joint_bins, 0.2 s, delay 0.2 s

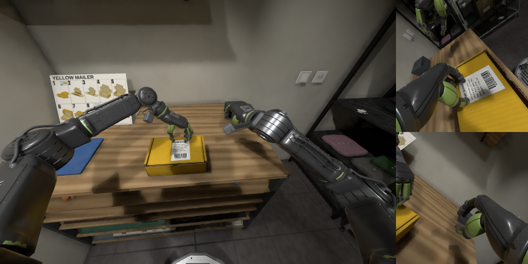R joints 57 41 -45 123 25 -75 49, 552 -131 189, 51 10 -85, 83 18 53, 26, tips 15 26 124, 24 67 126, 6 68 125, -10 40 66, -21 39 60. L joints 85 32 -79 77 110 -70 -40, 530 76 101, -6 -1 -100, -14 99 0, 43, tips 10 -15 125, 21 -68 125, 4 -79 129, -13 -69 122, -28 -71 109. Torso joints 343. Base. Head 0 40. Camera 108 0 502, 77 0 -64, 0 -100 0

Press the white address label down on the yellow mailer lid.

128 128 128 127 130 128 127 69 128 128 128 128 128 128 128 128 128 128 128 128 128 128 128 122 129 127 131 124 134 129 77 128 128 128 128 128 128 128 132 126 128 128 128 128 128 128 128 128 128 128 128 128
